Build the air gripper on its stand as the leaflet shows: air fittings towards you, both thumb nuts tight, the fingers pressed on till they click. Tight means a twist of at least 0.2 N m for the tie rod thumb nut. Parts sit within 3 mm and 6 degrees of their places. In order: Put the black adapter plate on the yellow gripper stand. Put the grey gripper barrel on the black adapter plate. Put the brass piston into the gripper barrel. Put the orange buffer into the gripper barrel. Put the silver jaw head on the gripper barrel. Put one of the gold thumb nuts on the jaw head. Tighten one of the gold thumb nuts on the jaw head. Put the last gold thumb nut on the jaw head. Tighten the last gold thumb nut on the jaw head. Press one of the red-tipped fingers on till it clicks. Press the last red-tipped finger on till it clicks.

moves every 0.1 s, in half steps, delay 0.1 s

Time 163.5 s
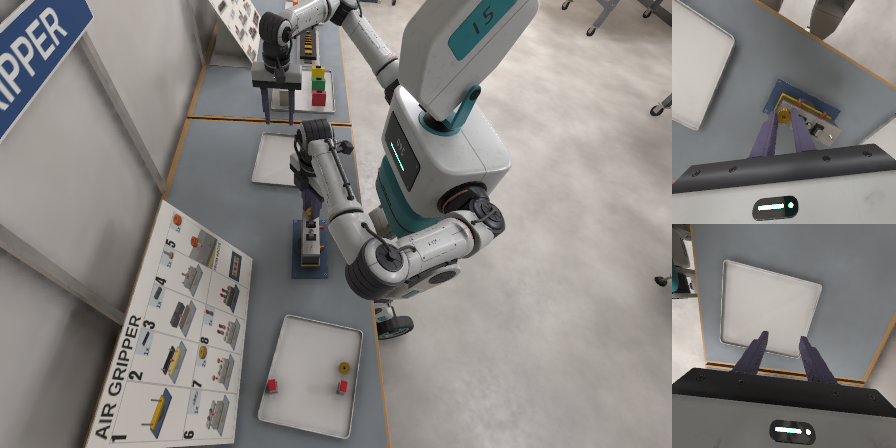C556 R475664452500600500400500495058e516604515 L503677379500600500553500415025e530617310

L501500498500614500500e495518502
L500500500500614500500
L500500500500614500500e496516500
L500500500500608500500
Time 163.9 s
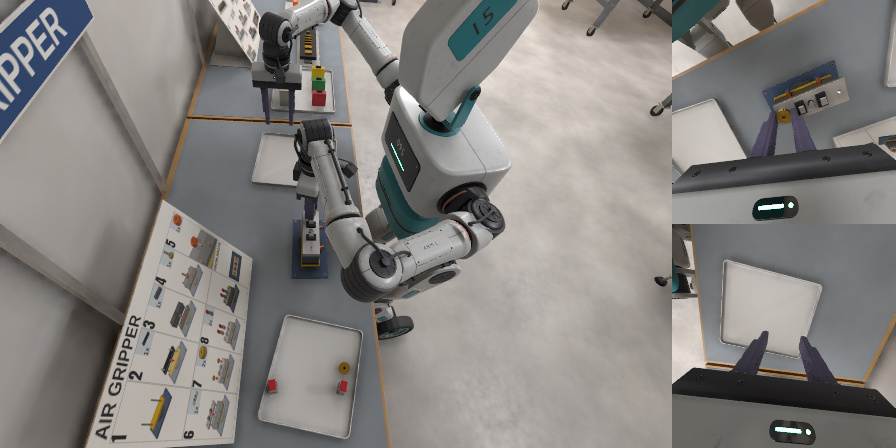C556 R475664452500600500400500495058e516604515 L503678379500600500470500405025e529622310

L500500500500598500500
L500500500500570500500e499504502
L500500500500532500500
hold
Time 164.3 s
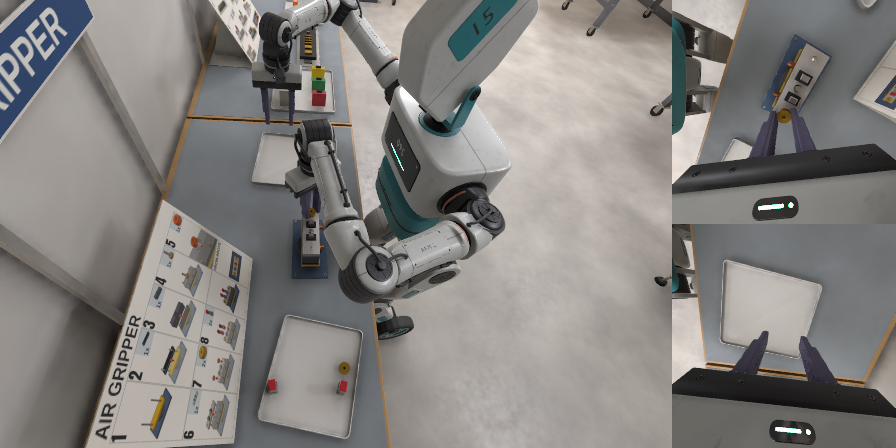C556 R475664452500600500400500495058e516604515 L503678379500600500420500440025e528625310

hold
hold
L500500500500500500510
L500500500500500500508
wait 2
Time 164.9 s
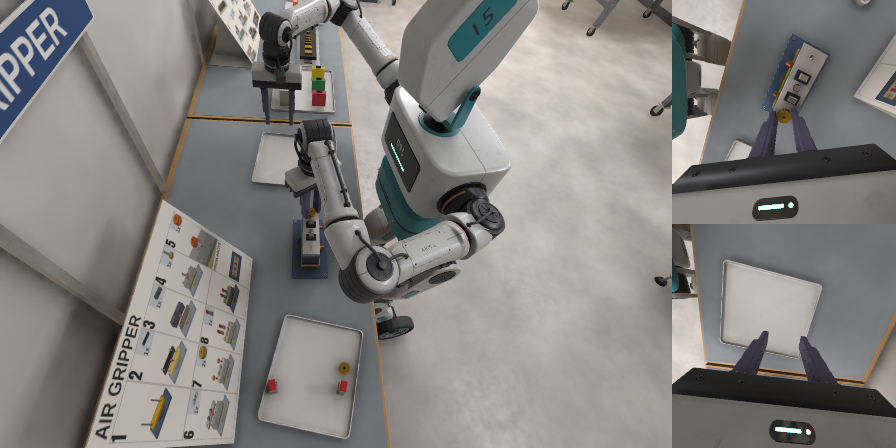C556 R475664452500600500400500495058e516604515 L503678379500600500420500441035e528624310

hold
hold
L500498500500480500500
L500490500500446500500
L500488500500416500500
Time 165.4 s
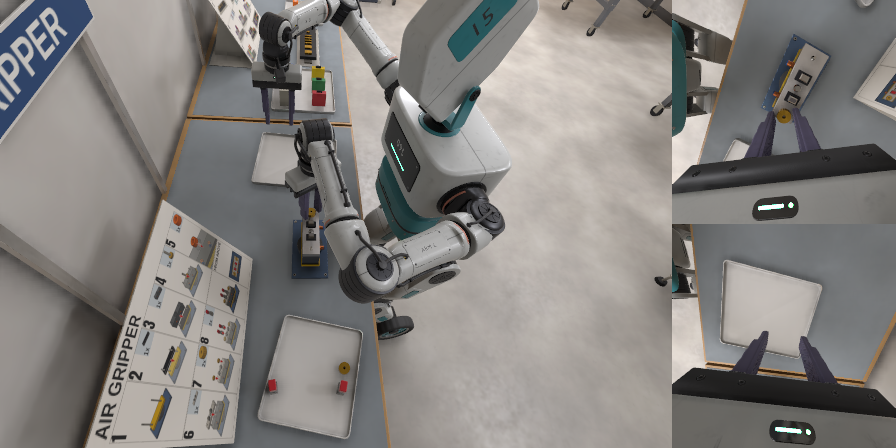C556 R475664452500600500400500495058e516604515 L503677379500600500423500436033e528624310

L500492500500396500500e505478498
L501496498500388500500e507474499
L500498500500386500500
L500500500500386500500
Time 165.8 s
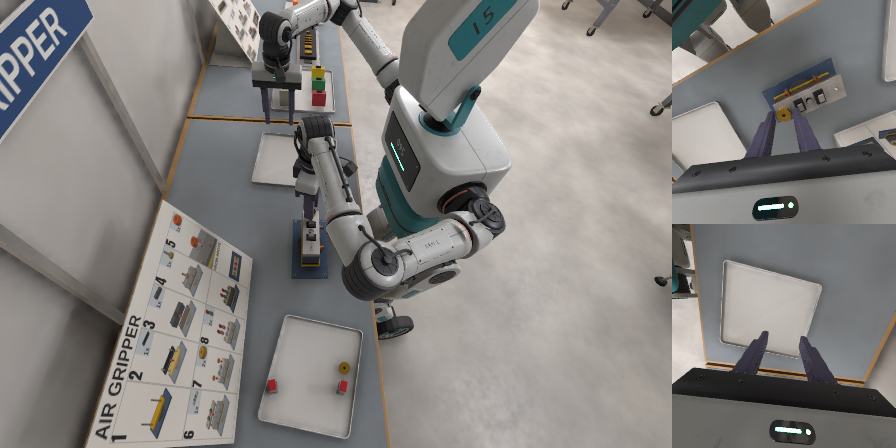C556 R475664452500600500400500495058e516604515 L503675379500600500486500401033e529620310

L500500500500386500500e507478499
L500500500500386500500
L500498500500386500500
L500500500500386500500e508476502
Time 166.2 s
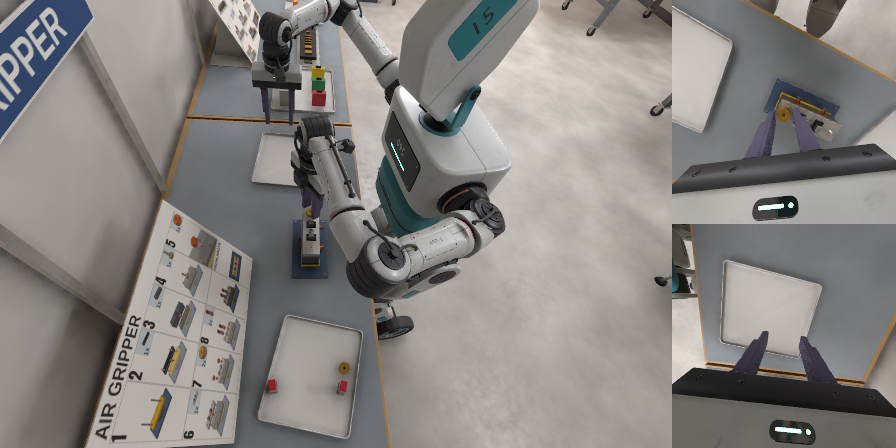C556 R475664452500600500400500495058e516604515 L503675379500600500566500425033e531616310

L500500500500386500500
L500500500500386500500e510474503
L500500500500384500500
L500498500500384500500
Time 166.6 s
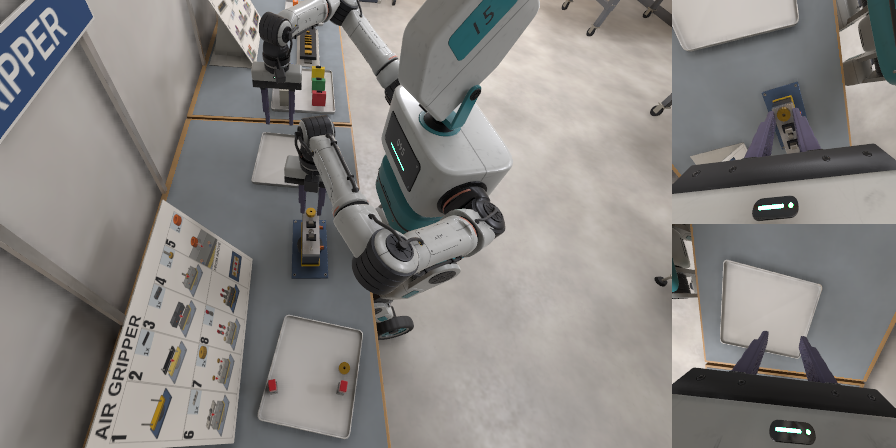C556 R475664452500600500400500495058e516604515 L503676379500600500600500502033e533611310

L500498500500386500500e511472506
L500500500500386500500
L500500500501386498500e512472507
L500500500501386498500
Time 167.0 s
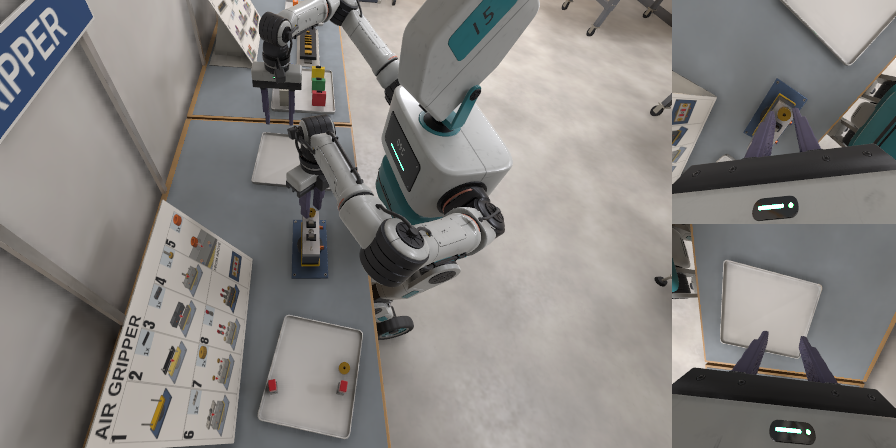C556 R475664452500600500400500495058e516604515 L503675379500600500563500578033e535605311

L500500500500386500500
L502500501500386500500e515468510
L500500500500386500500
L500500500500386500500e518466514
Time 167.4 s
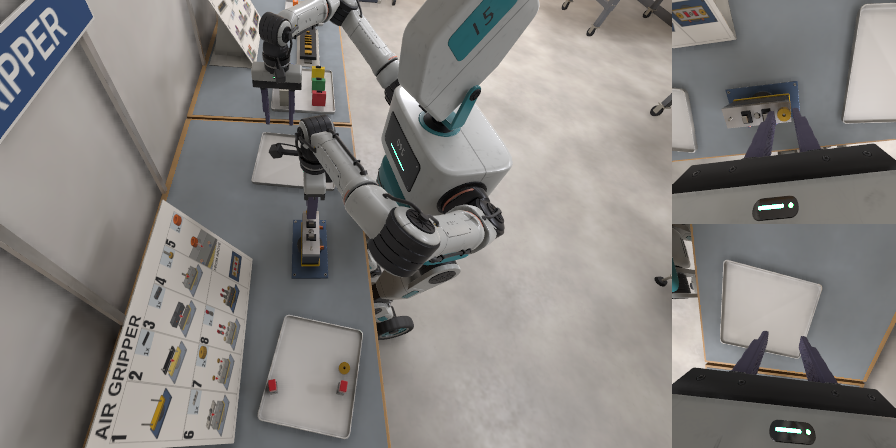C556 R475664452500600500400500495058e516604515 L503675379500600500481500598033e538599313

L500502500500386500500
L500506500500392500500
L500512500500404500500e512476516
L500512500500432500468e510480515
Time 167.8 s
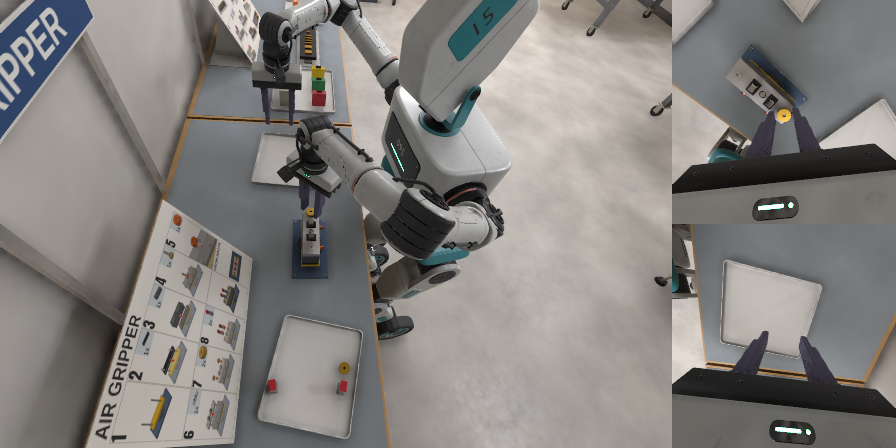C556 R475664452500600500400500495058e516604515 L503676379500600500414500550033e541592317

L500506500500468500500e504490505
hold
hold
hold
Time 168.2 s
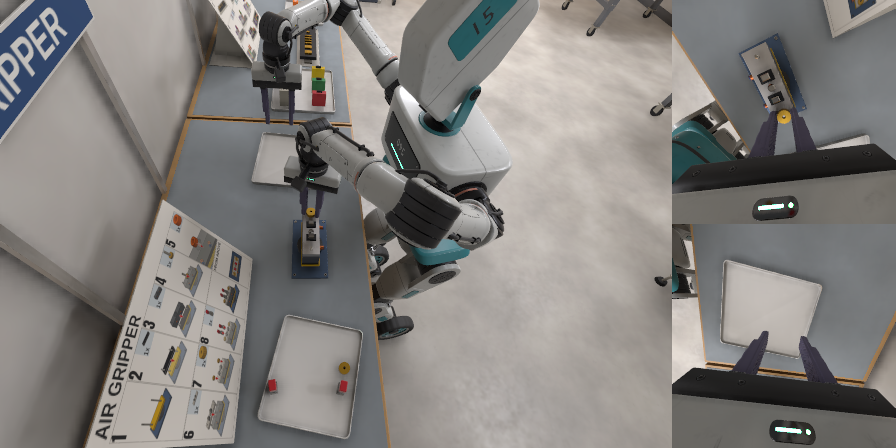C556 R475664452500600500400500495058e516604515 L503678379500600500402500521025e542589319

hold
L500500500500518500500
L500500500500552500500
L500500500500582500500
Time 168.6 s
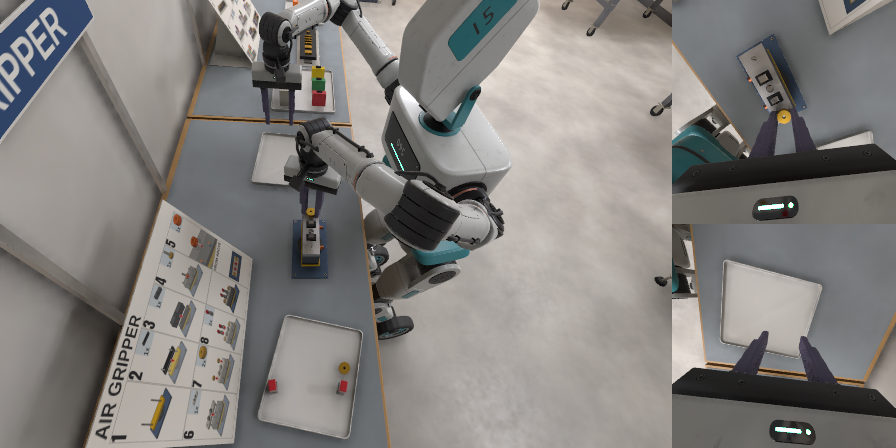C556 R475664452500600500400500495058e516604515 L503678379500600500405500532025e541590318

L500500500500598500500e489526483
L500500500502606501500
L500500500500608500500
L500500500500608500500e489528487
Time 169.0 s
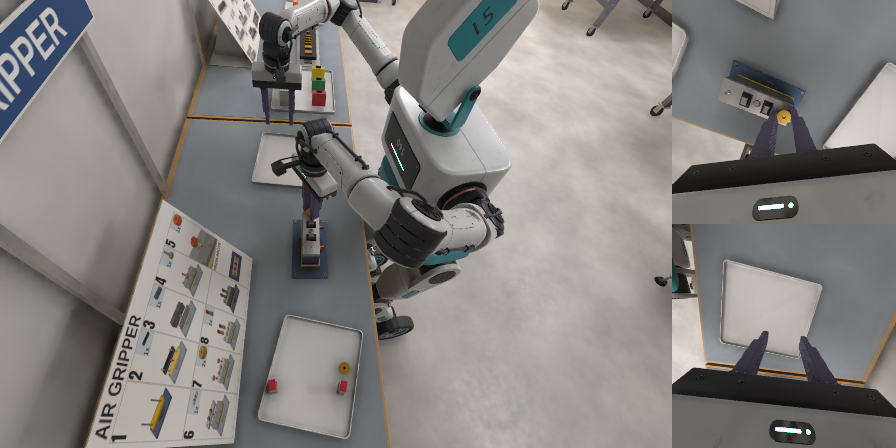C556 R475664452500600500400500495058e516604515 L503678379500600500452500588025e539596314

L500500500500608500500
L500500500500610500500e490526490
L500500500500610500500
L501500498500608500500
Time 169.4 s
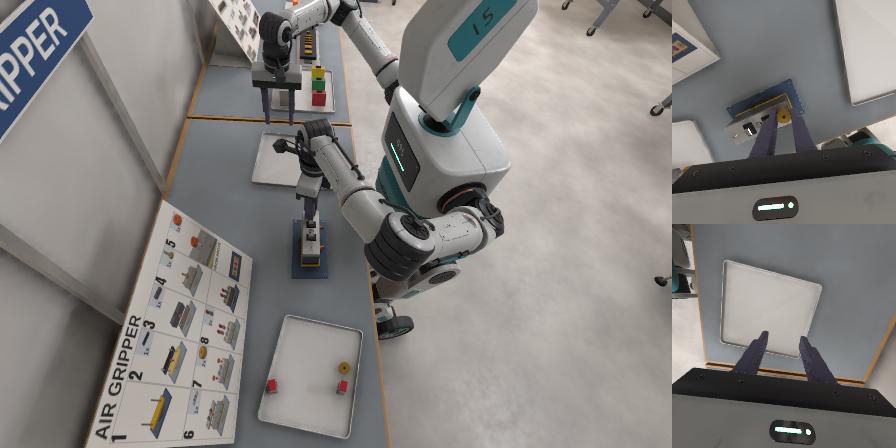C556 R475664452500600500400500495058e516604515 L503678379500600500532500595025e536603312

L501500498500608500500e490524493
L501500498500610500500
L501500498500610500500e490524497
L501500498500610500500
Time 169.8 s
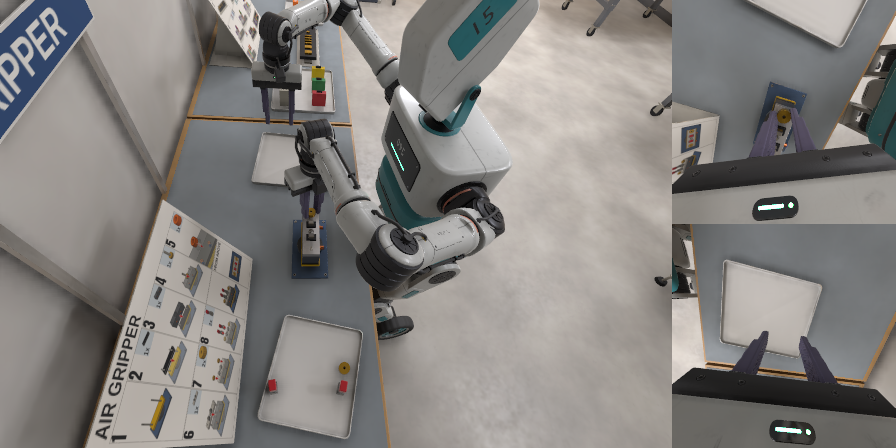C556 R475664452500600500400500495058e516604515 L503678379500600500592500540025e533609310

L501500498500608500500e492522498
L501500498498608499500
L500500500500610500500e493518501
L500500500500610500500
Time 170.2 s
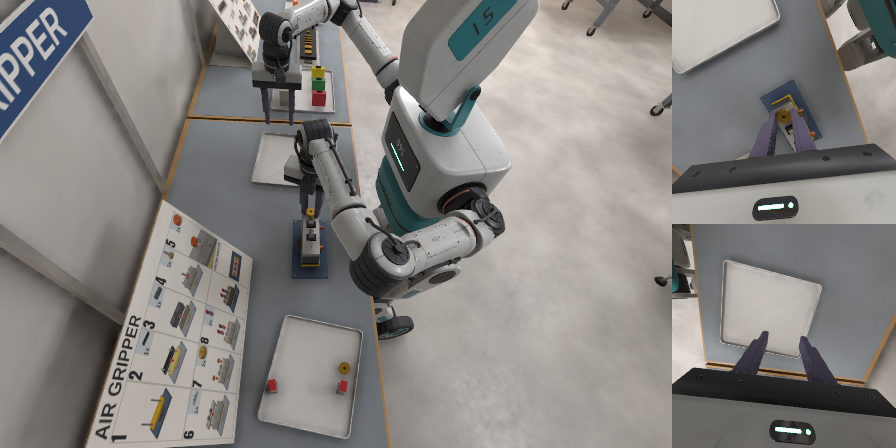C556 R475664452500600500400500495058e516604515 L503678379500600500592500460025e532614310

L500500500500610500500
L502500501500604500500e493518501
L502500501500594500500
L503500499500568500500
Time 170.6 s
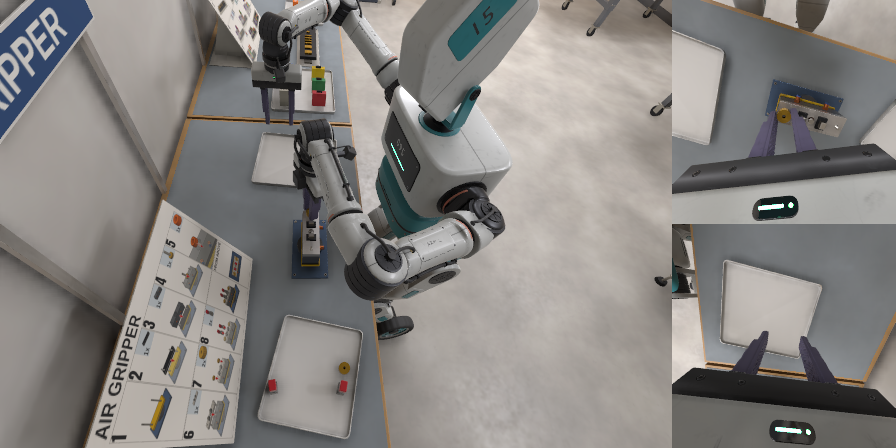C556 R475664452500600500400500495058e516604515 L502678379500600500537500407026e530618310

L501502498500532500500
hold
hold
L500502500498516499500
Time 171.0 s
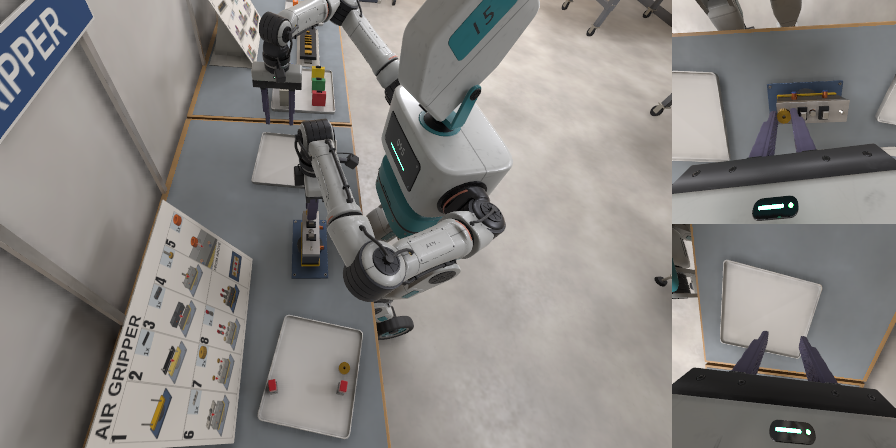C556 R475664452500600500400500495058e516604515 L503678379500600500515500401025e530620310

L500502500498530499500
L500502500500534500500e501500498
L500500500500534500500
L501500498500522500500
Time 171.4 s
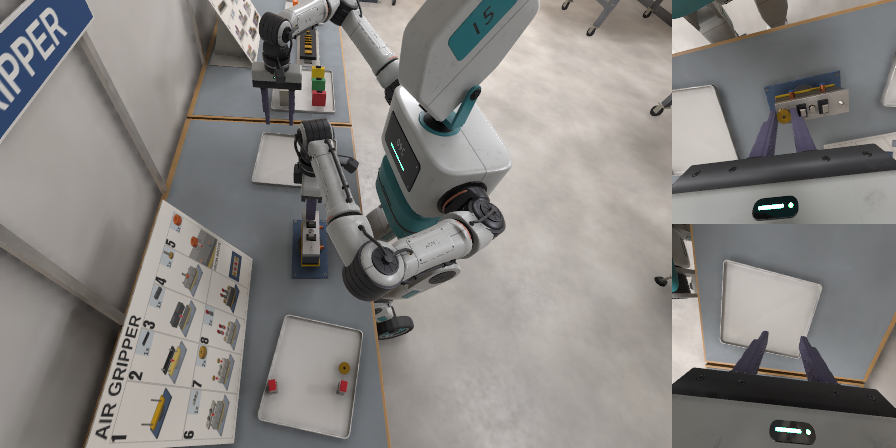C556 R475664452500600500400500495058e516604515 L503678379500600500496500400025e529620310

hold
hold
L500500500500502500510
L500500500500502500507
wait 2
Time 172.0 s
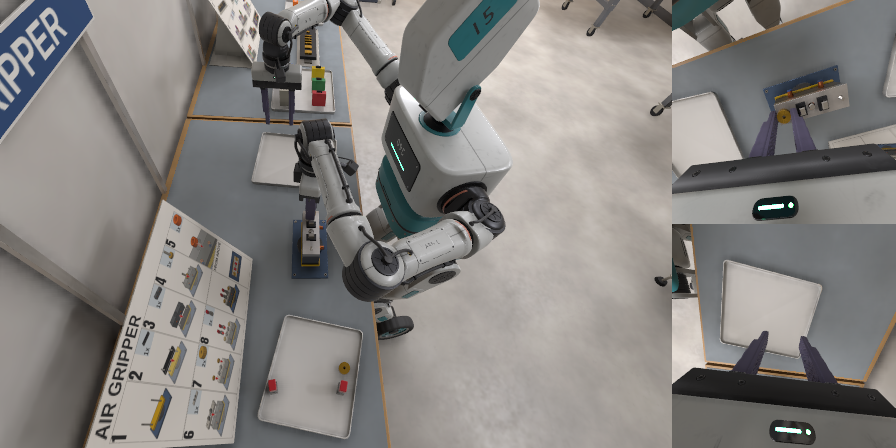C556 R475664452500600500400500495058e516604515 L503678379500600500490500401025e529620310

hold
hold
hold
hold
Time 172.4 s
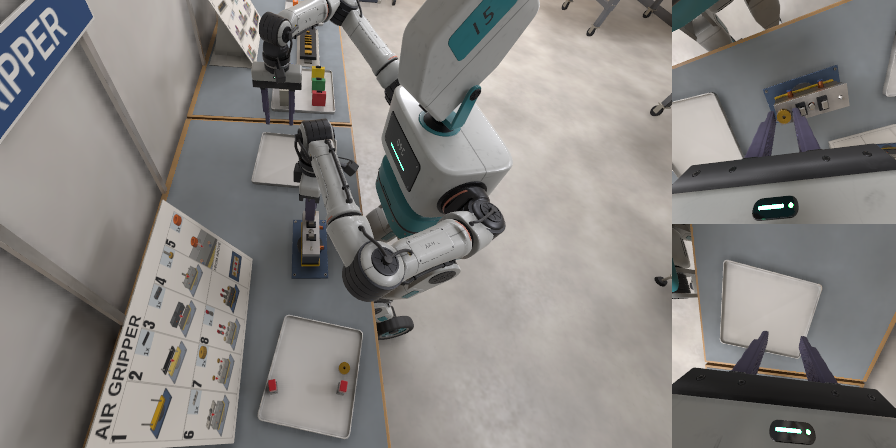C556 R475664452500600500400500495058e516604515 L503678379500600500489500401032e529620310

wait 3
L500472500
L502448492500494500500
L512452456500468500500
L520474416500438500500e554486433
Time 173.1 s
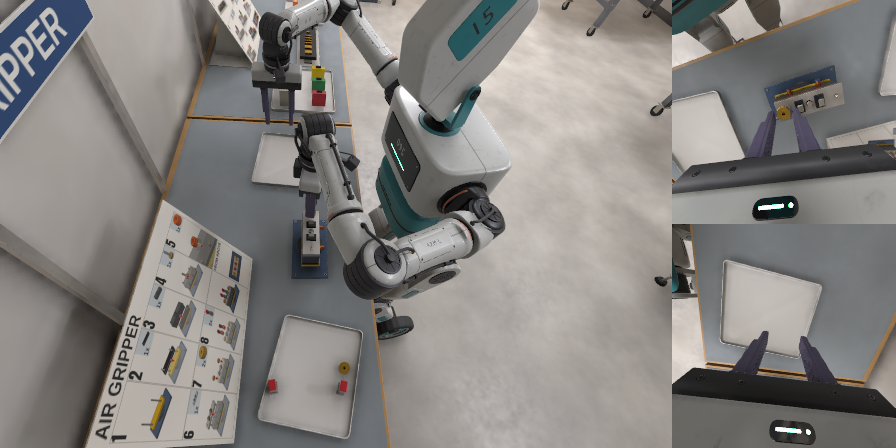C556 R475664452500600500400500495058e516604515 L503672379500600500491500400032e530618310

L525494393500422500500e571492418
L527504390500418500508
L528510388499418497500
L528514388499418497500
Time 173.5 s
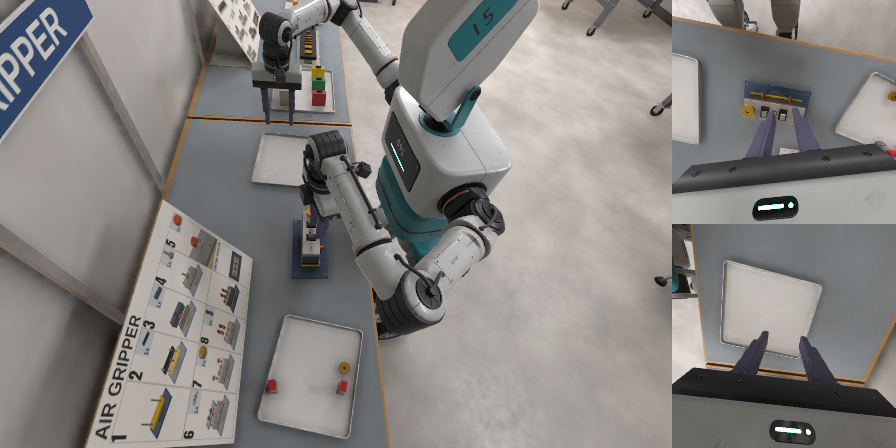C556 R475664452500600500400500495058e516604515 L508669358499600500543501410032e545617293

L528516388498418499500
L528516388498418499500e591520449
L528516388498418499500e594522455
L527518390498420499500e590528464
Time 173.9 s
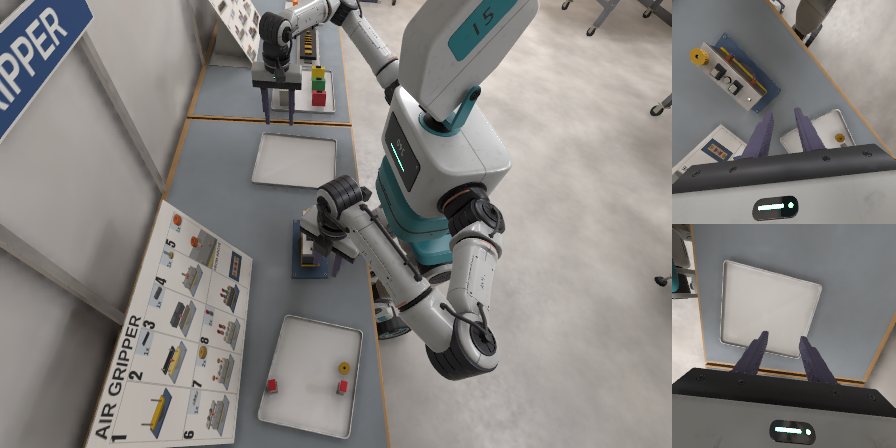C556 R475664452500600500400500495058e516604515 L514673333500600501588500453040e565622279

L527518390498420499500e588528472
L527518390498418499500
L527520390498418499500
L527522394498422499500
